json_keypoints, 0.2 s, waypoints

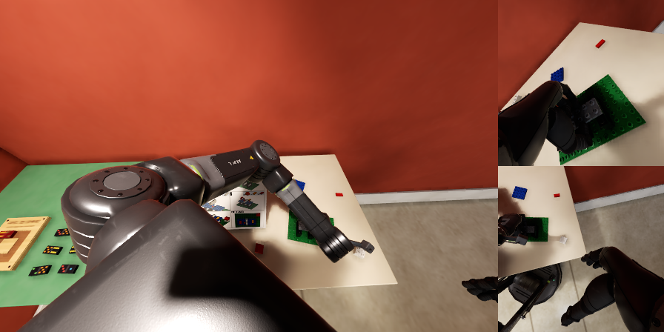R 332 -330 297, -57 29 -77, 81 8 -57, 96, tips 15 -12 123, 21 106 124, 4 106 125, -13 107 122, -28 104 102. L 380 -26 44, 0 -1 -100, -88 -48 0, 16, tips 17 -25 106, 17 -68 107, 7 -46 63, -10 -43 56, -22 -42 51. Base. Head 40 52. Camera 48 45 722, 47 40 -79, 64 -77 0
{"right": {"points": [400.3, -365.3, 389.6, 284.8, -334.5, 330.8, 379.3, -325.6, 264.2], "thumb": [14.9, -12.0, 123.1], "index": [21.1, 105.7, 124.2], "middle": [4.0, 106.3, 125.3], "ring": [-12.5, 106.7, 121.6], "little": [-28.2, 104.4, 102.2]}, "left": {"points": [379.5, -24.5, 164.0, 364.0, -34.7, 44.1, 396.0, -17.4, 44.0], "thumb": [16.9, -25.2, 106.1], "index": [17.2, -67.6, 107.4], "middle": [6.5, -45.6, 63.0], "ring": [-10.1, -43.1, 55.9], "little": [-22.1, -42.3, 50.8]}, "base": [0.0, 0.0, 0.000], "head": [0.697, 0.908]}

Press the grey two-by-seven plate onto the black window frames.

{"right": {"points": [400.6, -365.1, 389.7, 285.0, -334.3, 330.8, 379.5, -325.5, 264.2]}, "left": {"points": [378.8, -24.0, 156.2, 369.5, -30.4, 36.3, 388.3, -20.3, 36.2], "thumb": [17.9, -42.2, 100.1], "index": [20.2, -49.6, 98.8], "middle": [6.6, -45.5, 63.1], "ring": [-10.4, -42.5, 56.2], "little": [-21.5, -41.9, 51.1]}, "base": [-0.1, 0.1, 0.000]}
